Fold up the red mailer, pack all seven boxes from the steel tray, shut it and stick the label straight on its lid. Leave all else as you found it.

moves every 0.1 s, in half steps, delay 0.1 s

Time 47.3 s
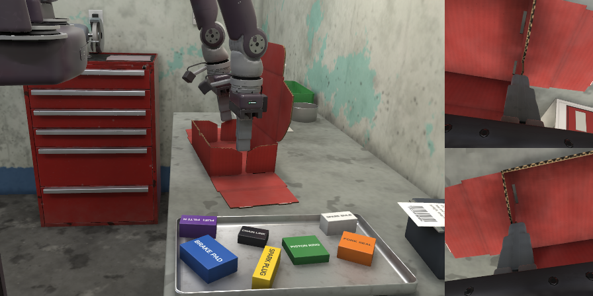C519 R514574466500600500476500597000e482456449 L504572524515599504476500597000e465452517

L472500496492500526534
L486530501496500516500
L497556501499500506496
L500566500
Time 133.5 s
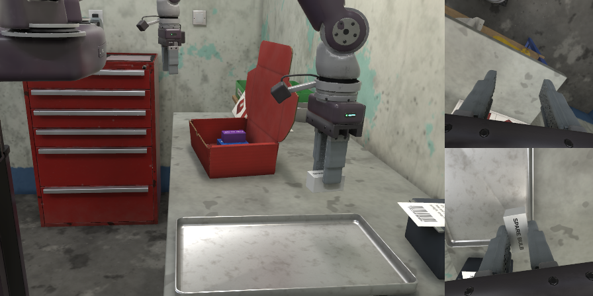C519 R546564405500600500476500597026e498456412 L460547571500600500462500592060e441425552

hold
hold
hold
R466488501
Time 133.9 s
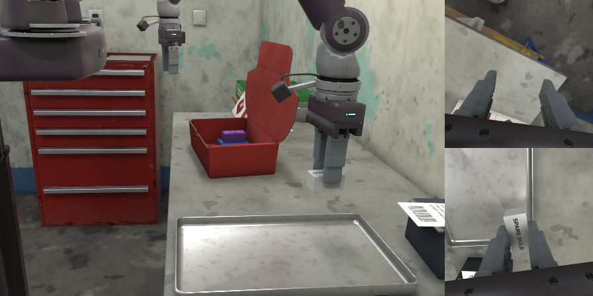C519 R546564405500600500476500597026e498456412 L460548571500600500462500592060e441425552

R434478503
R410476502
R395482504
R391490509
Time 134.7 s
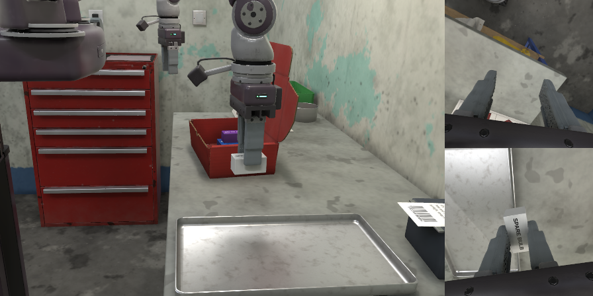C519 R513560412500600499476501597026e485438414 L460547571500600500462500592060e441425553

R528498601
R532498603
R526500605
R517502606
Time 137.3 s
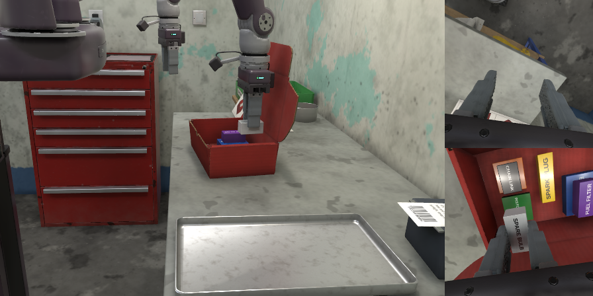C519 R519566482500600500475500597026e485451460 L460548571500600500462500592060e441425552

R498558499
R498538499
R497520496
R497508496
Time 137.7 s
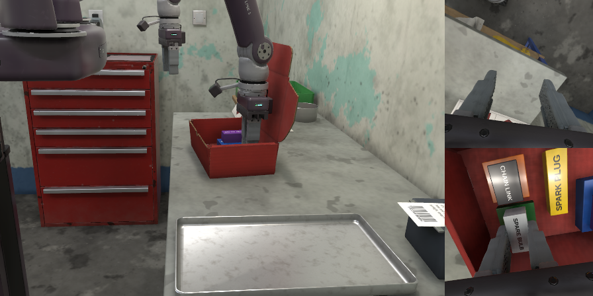C519 R519579482500600500476500597026e489462463 L460548571500600500462500592060e441425552

R499500497500500500514
R498498499500500500511
hold
hold
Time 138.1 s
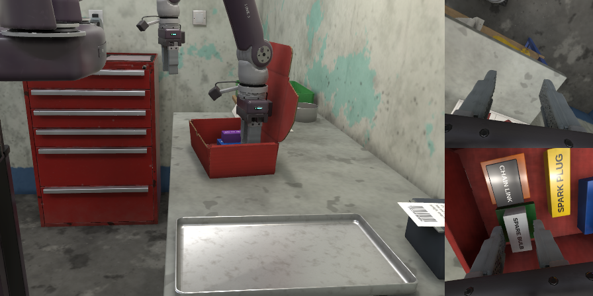C519 R519581482500600500475500597037e489463463 L460548571500600500462500592060e441425552

R499492497
R499466497
R497434496
R493410492
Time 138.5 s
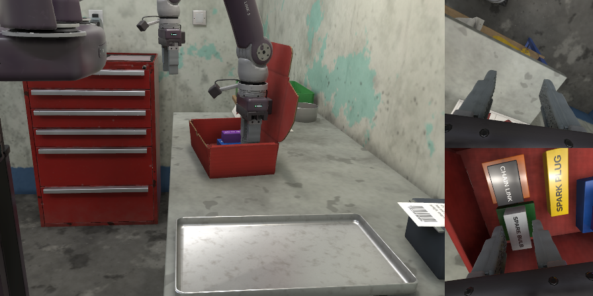C519 R519578482500600500475500597037e488460462 L460548571500600500462500592060e441425552

R488400483500500500533
R471414459
R452438434
R441462417e475438456 Le500500500
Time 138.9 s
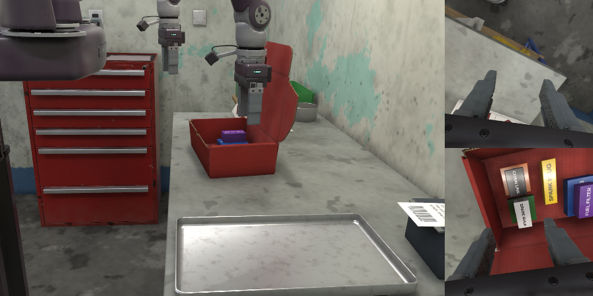C519 R516558478501600500475500597070e482443457 L460548571500600500462500592060e441425552

R435478410
R433486409
R432488408
R432488408
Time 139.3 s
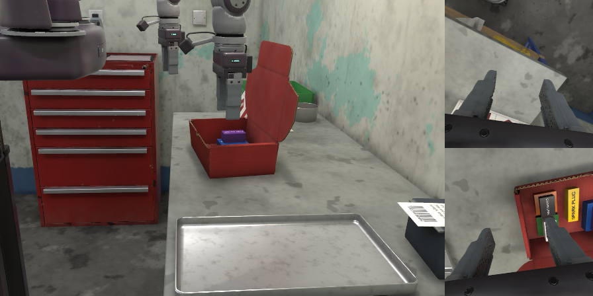C519 R503552459501600501475499597070e476431446 L460548571500600500462500592060e441425552

R434488412
R445488426
R458492446
R475496470
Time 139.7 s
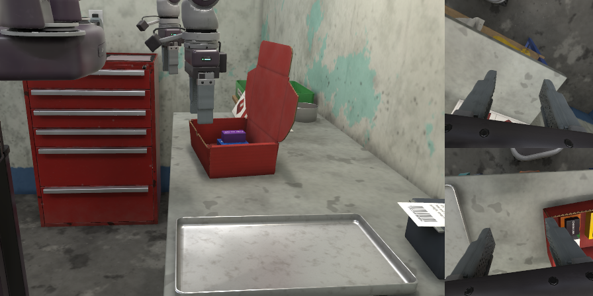C519 R491550441501600501475499597070e471425435 L460548571500600500462500592060e441425552

hold
hold
hold
R518494504507488499500 L518494482494514495510
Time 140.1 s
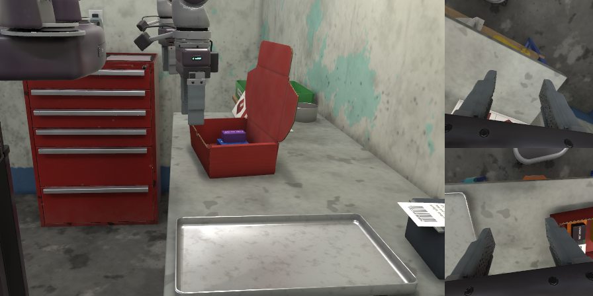C519 R488549437500600500475500597070e470424433 L460548571500600500462500592060e441425552

R538490514515478496500 L540490464487526489500
R552486521520474496500 L557488452487530487500
R558484527520474496500 L564486447485532486500
R562482528520474496500 L568484444485532486500
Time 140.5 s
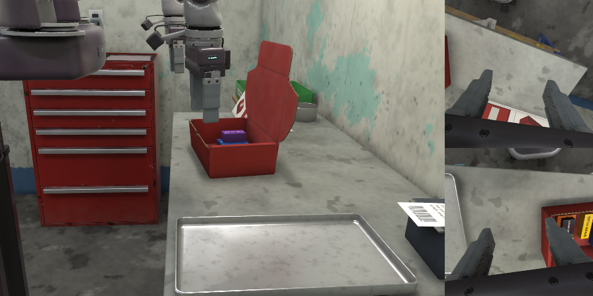C519 R495548441501600510463491592070e470425431 L468546565506600493476508597070e443425550

R562482528520476496500 L568486444485532486500
R562480528520476496500 L565486445485532486500
R561480526520474496500 L565484445483532485500
R561482526519474494500 L566484443483532485500
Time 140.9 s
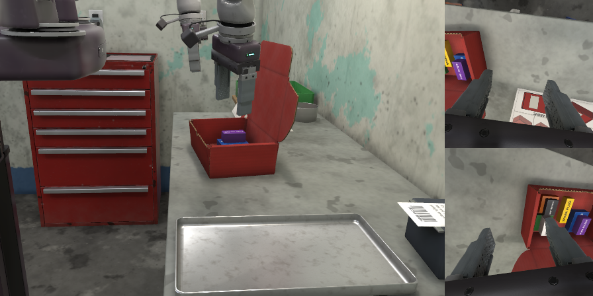C519 R509544448499597524446479581070e473428429 L483544554512597480501520598070e447426546

R560482527519476494500 L566484443485532486500
R560484527520476496500 L565484445485532486500
R561488526520476496500 L566484448485532486500
R563494527518478495500 L571490459484528488500
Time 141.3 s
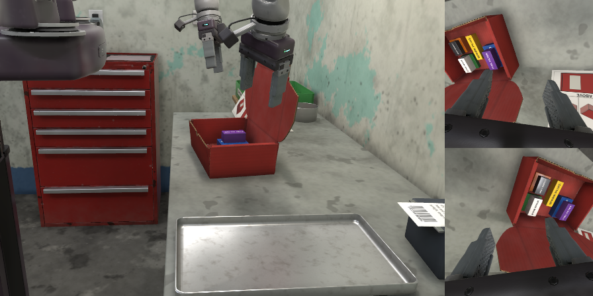C519 R523540454496593538430471565070e480433428 L497541542515593466527529592070e453430543

R560498527515482496500 L576496473487522489500
R556502532508490497500 L579500485493514492500
R547504541 L574502485
R522504551501500498500 L554500467
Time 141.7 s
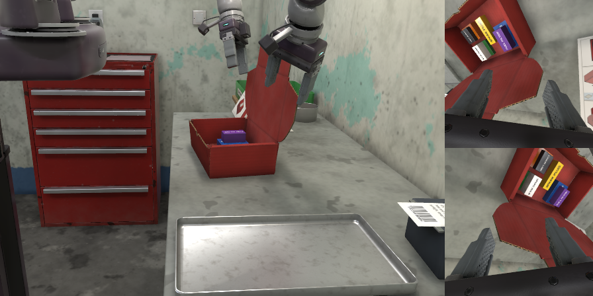C519 R536539461492588546422466552070e488442429 L514540536514589456544534583070e462438542

R500502554 L534500450
R493498532 L515498461
hold
R497498501
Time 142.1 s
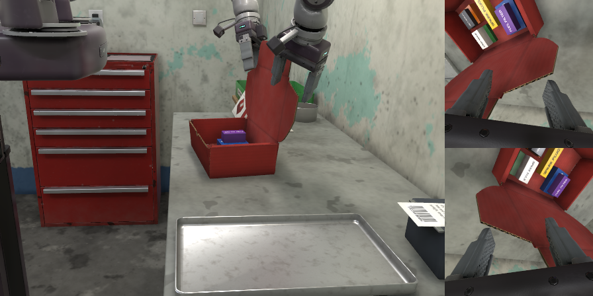C519 R539540471492588546422466552070e490445434 L523540529515589456544534583070e466441538

hold
hold
hold
R495500502499512506500 L496500496497488505500
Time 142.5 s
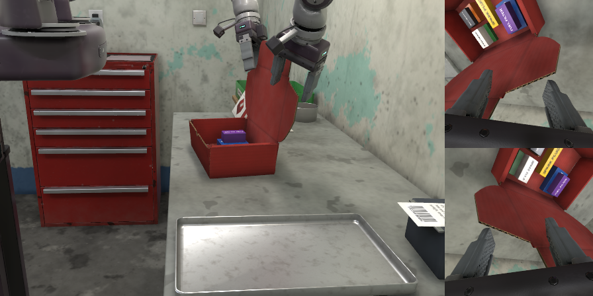C519 R539540471492588547422466552070e490445434 L524540529515588456544534583070e466441538

R492502503498524513500 L494502495494474513500
R493502501496530516500 L493502496495470515500
R492502498498532517500 L492502498495470515500
R489502499499530515500 L491500496495470515500
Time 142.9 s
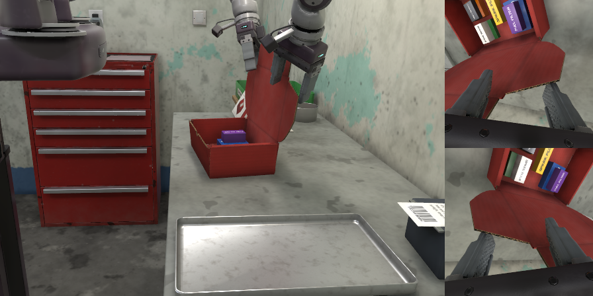C519 R538541472492588546433461563070e490445435 L523541528515588456528539588070e466441537

R487500500497530514503 L489500495495470515503
R484498501496530516503 L488498492495470515500
R484498501498530517492 L487498491495470515492
R485498504498530517500 L489498490495470515500
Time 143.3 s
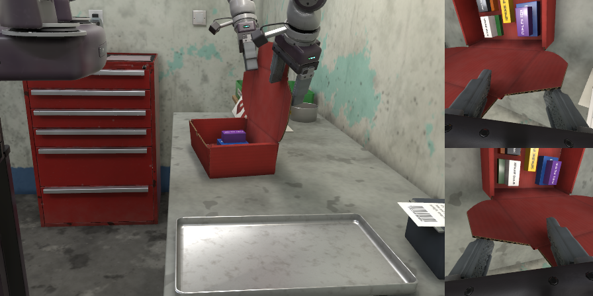C519 R536541472492588546455456578073e489443435 L521541527515588455503545589073e466440537

R484498505498530517496 L488498488494470517489
R483498507498530517500 L489498486494470517500
R485496508498530517495 L489498486495468515500
R487494509498530517500 L490496484495468515486
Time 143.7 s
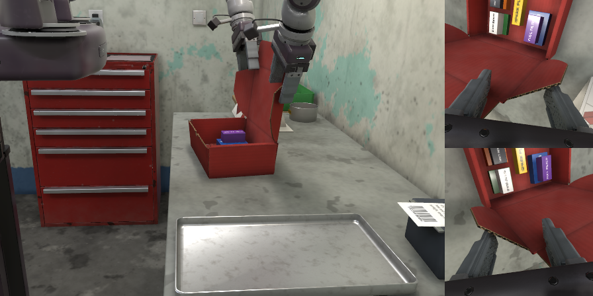C519 R533541472492588546480453586062e488442435 L519541525514589456477547585071e465439536

R486494511498532517495 L490494484493470514490
R487494513499532515500 L493494483493470514500
R487494513497530514493 L495494482495470515493
R488494514498528517500 L495494482495470515500
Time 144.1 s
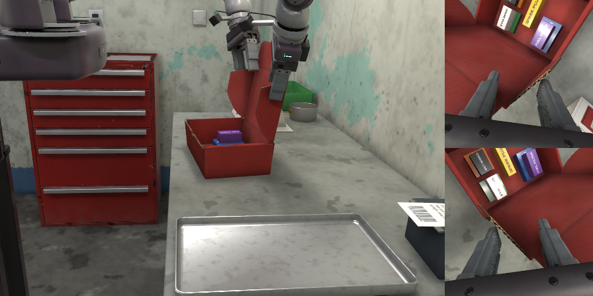C519 R530540475492588546507454589052e487440437 L518541522515588456452546575053e464437534

R490494515499528515495 L497494483493472514495
R491496513498524513500 L498496486494476513500
R493492505499520511515 L495492491496480509515
R492476480504518506500 L485476513496484504500
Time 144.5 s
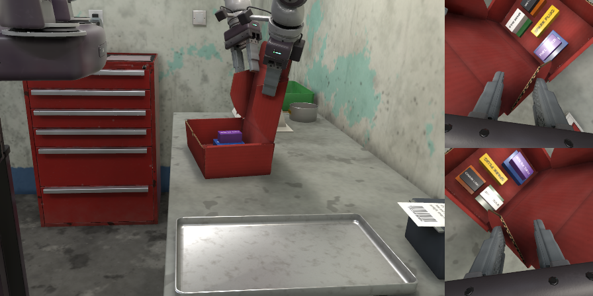C519 R529540477491588546529458586041e486439438 L518540518514588455433542561041e464437532

R494460453505516503516 L476460539496486500525
R501468425507512499500 L470468570494488495500
R511486414509508495500 L472486584493492492500
R510498443 L483498556496496496500
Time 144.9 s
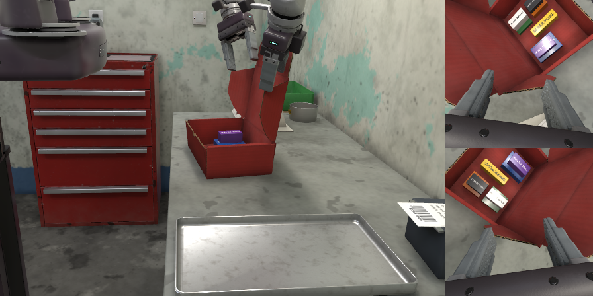C519 R529534468495587550541456580066e483434432 L513534527519587454426544551066e459432537

L497502521
R501502498500500500500
hold
hold
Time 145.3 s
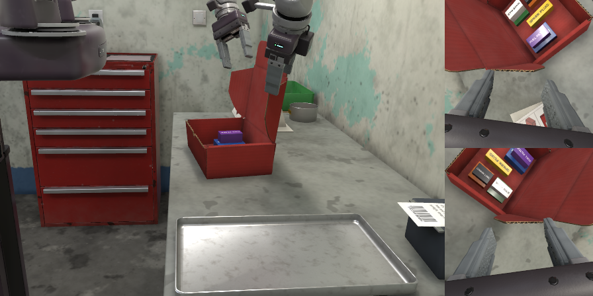C519 R531534461497585552542454578066e484435427 L512534534522585452426546549066e457432542

hold
hold
R538516496506498501500 L529516519495500497500
R570536499512496504508 L554536531488500496508
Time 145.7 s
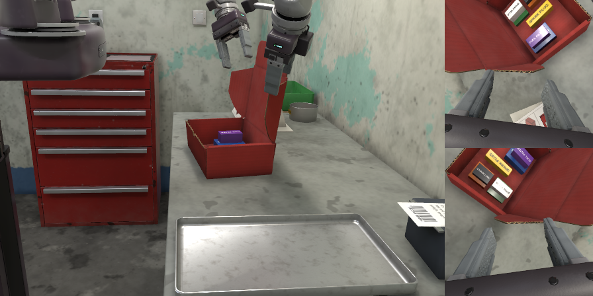C519 R530534461497585552542454578066e484435427 L511534534522585452426546549066e457432542

R548556519513496504500 L547556503486500497500
R506564541513498502500 L524564465487500496500
R476554553513502504500 L504554442487496498500
R465538552512508508500 L493538438486492502500
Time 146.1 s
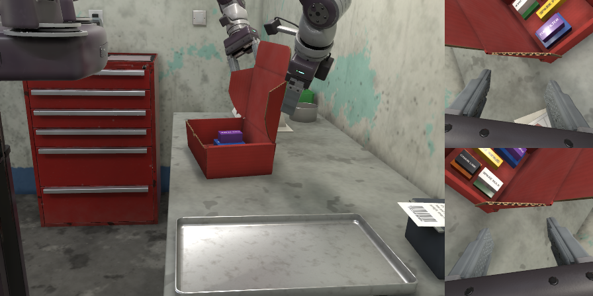C519 R540545465492580559541448575074e494449427 L521545534523580444427552545074e466446546

R469522540511516514500 L491522451482486509500
R476508526507522521497 L492510467483478516497
R483500521504526524500 L495500475486474520500
R488496516499528524497 L495494482489472522497
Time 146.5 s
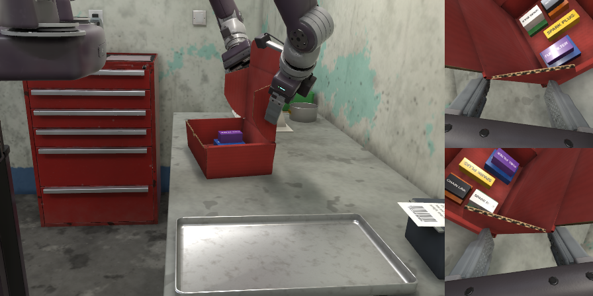C519 R534551474491575566555449566071e495454430 L520551524524575438420551530071e469451544

R488492512499528524500 L494492486491472522500
R487490509497526523497 L494492486491472522497
R487490509497526523500 L494490486491474522500
R488490510497528523497 L494488486491474522497
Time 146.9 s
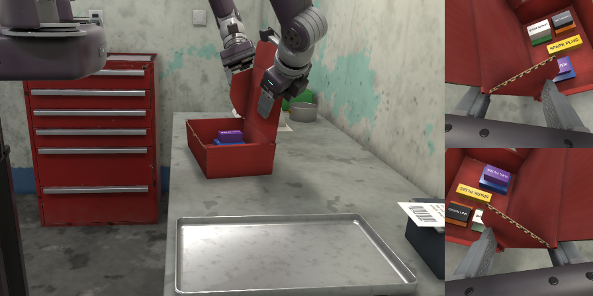C519 R531550477490574566576462553065e494452432 L519550520525574438408538509066e469449542

R488488507497528523500 L491488487489472522500
R486488506497526523497 L490490488489472522497
R488490505497526523500 L491490491491474522500
R491490505498524521497 L495490493492476521497
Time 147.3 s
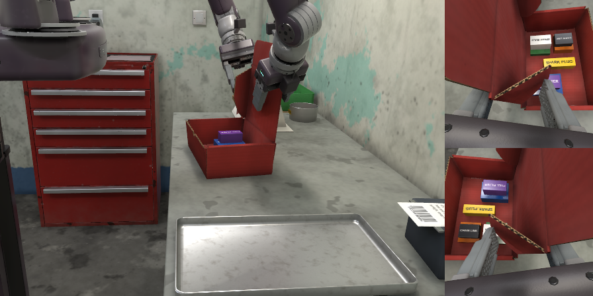C519 R529548478490574566591479537060e493449433 L518548517525574437403521487060e468447541

R495494502500516513500 L496494496495484511500
R496496500500506504497 L496498498498494504497
hold
R498498499500500500497 L498498499500502500497
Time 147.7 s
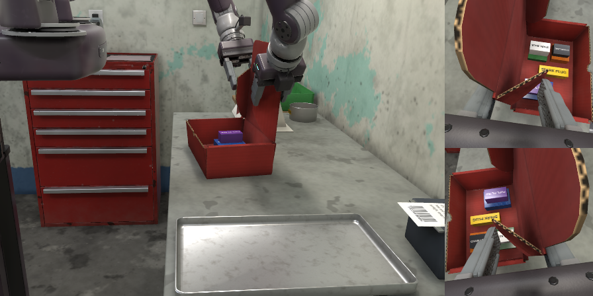C519 R528547479490574567596490525054e493448433 L517547517525574437404510474054e468445540

R498498499
R498498499501500498497 L498498499501500498497
hold
R498498499500500500497 L498498499500500500497
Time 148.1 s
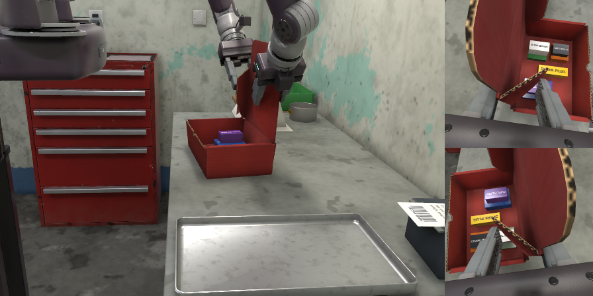C519 R528547479490574567596490526049e493448433 L517547517524574437404511475049e468445540

hold
R498498499500500500497 L498498499500498500497
hold
R498498499501500498497 L498498499500500500497
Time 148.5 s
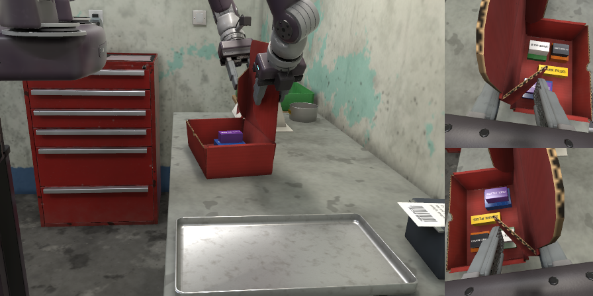C519 R528547479490574567596490526044e493448433 L517547517524574437404510475044e468445540

hold
R498498499500502500497 L498498499501500498497
hold
R498498499501500498497 L498498499498500499497
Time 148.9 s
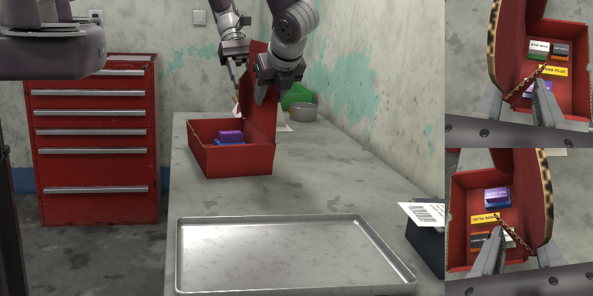C519 R528547479490574567596490526039e493448433 L517547517524574438404510475038e468445540

hold
R498498499500500500497 L498500499500498500497
hold
R497500501500500500497 L496498498501500498497
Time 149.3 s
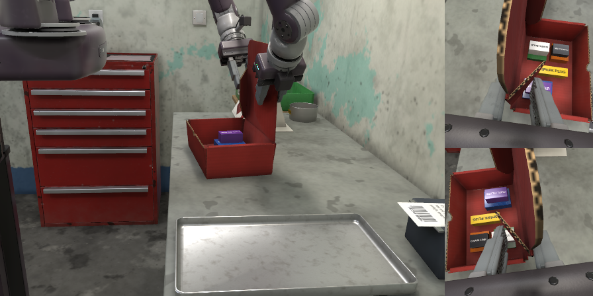C519 R528547479490574567596490526034e493448433 L517547517524574437404510475033e468446540

hold
R498498499501502498497 L498498499500500500497
hold
R498498499500500500497 L498498499500500500497
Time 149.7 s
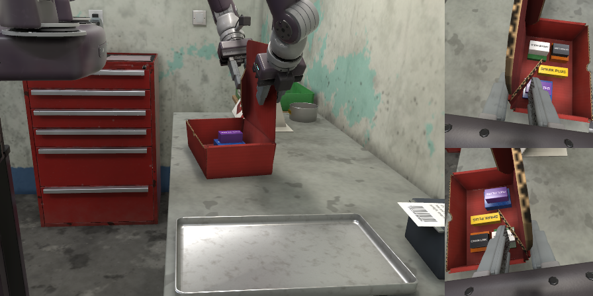C519 R528547479490574567596489526028e493448433 L517547517524574437404510475028e468445540

hold
R498498499500500500497 L498498499501498498497
hold
R498498499501500498497 L498498499500500500497
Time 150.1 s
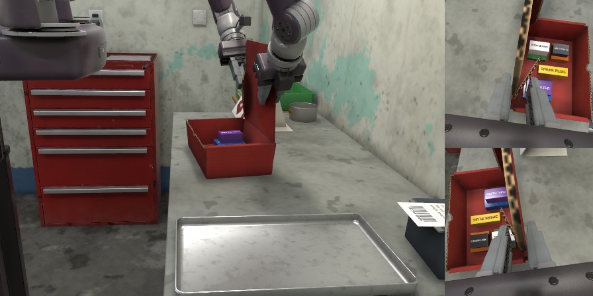C519 R528547479490574567596490526023e493448433 L517547517525574437404511475024e468445540

hold
R498498499500502500497 L498498499500500500497
hold
R498498499500500500497 L498500499501500498497
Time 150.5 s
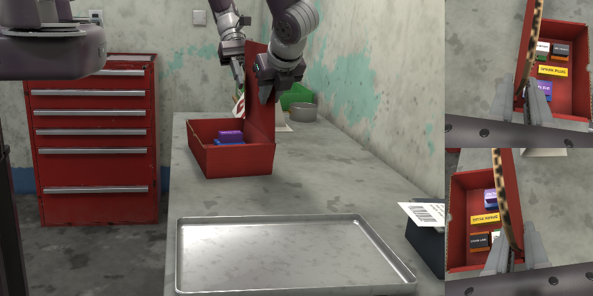C519 R528547479490574567596490526018e493448433 L517547517524574437404510475019e468445540

hold
R498498499501500498497 L498500499500498500497
hold
R498498499500500500497 L498498499500500500497
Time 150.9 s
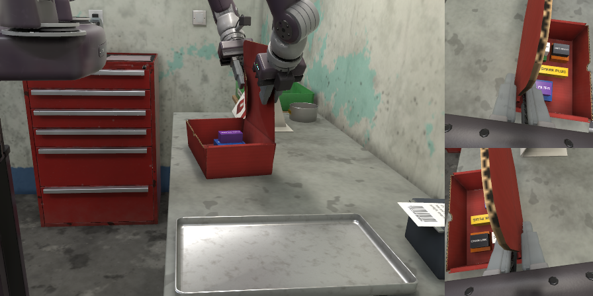C519 R528547479490574567596490526013e493448433 L517547517524574437404510475014e468445540

hold
hold
hold
hold
R486500497503502486497 L487500496503500486497
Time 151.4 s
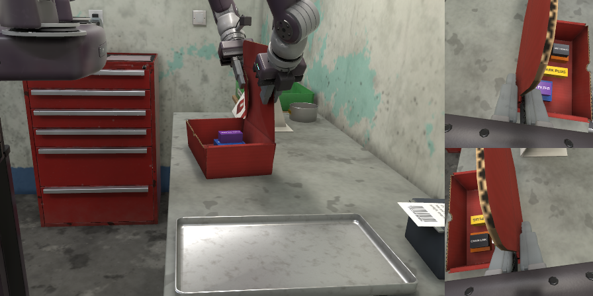C519 R528547479490574567596490526011e493448433 L517547517524574437404510475011e468446540

R476502495507500472500 L477502493507500472500
R470504494509500469500 L470504492507500468500
R470506494508502470500e486492493 L472506493507500468500
R471508495508502470500 L474508494507498468497
